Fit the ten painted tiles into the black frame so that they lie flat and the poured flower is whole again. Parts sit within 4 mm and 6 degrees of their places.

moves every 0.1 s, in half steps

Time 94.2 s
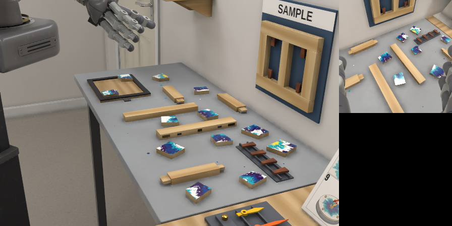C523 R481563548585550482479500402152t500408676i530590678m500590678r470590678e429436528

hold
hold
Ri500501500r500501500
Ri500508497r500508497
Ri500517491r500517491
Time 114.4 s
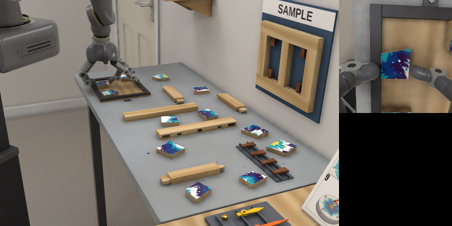C523 R438628616491597524593499536046t500464658i530625656m500534661r470625657e448471558

hold
hold
R500488500
R500474500
R501458498
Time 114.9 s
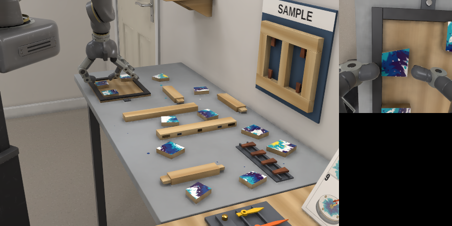C523 R438625616491597525593499536046t500464658i530625657m500534661r470624657e447469557

R501446498e509464467
R500446500e509464465
R500456500e502472473
R499476502e501486484
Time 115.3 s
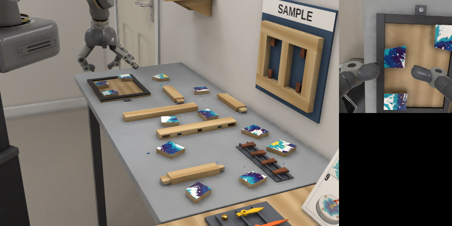C523 R438613616492597525593499536046t500464658i530625657m500534661r470624657e448461550

R499492502e504496495
Re503500499
hold
hold
Rt500501500i500499501
